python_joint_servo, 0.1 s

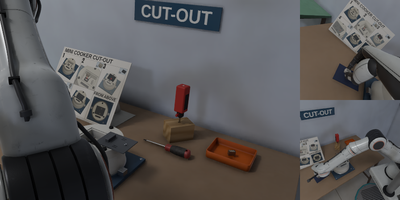R joints -78 48 85 -72 45 91, 314 679 55, 5 2 -100, 93 36 6, 0, tips 22 50 176, 23 79 178, 9 62 91, -14 58 81, -31 58 74. Torso joints 565. Base. Camera -40 -254 590, 64 66 -39, 73 -68 5
arm.servo_j([-1.367, 0.840, 1.486, -1.249, 0.785, 1.597])
arm.gripper.move(0.000)
arm.move_thumb(0.022, 0.050, 0.176)
arm.move_index(0.023, 0.079, 0.178)
arm.move_middle(0.009, 0.062, 0.091)
arm.move_ring(-0.014, 0.058, 0.081)
arm.move_little(-0.031, 0.058, 0.074)
torso.move(0.565)
base.move(0.000, 0.000, 0.000)

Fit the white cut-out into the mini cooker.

arm.servo_j([-1.352, 0.730, 1.567, -1.223, 0.806, 1.553])
arm.move_thumb(0.024, 0.065, 0.171)
arm.move_index(0.026, 0.064, 0.172)
arm.move_middle(0.009, 0.063, 0.090)
arm.move_ring(-0.015, 0.060, 0.080)
arm.move_little(-0.030, 0.058, 0.073)
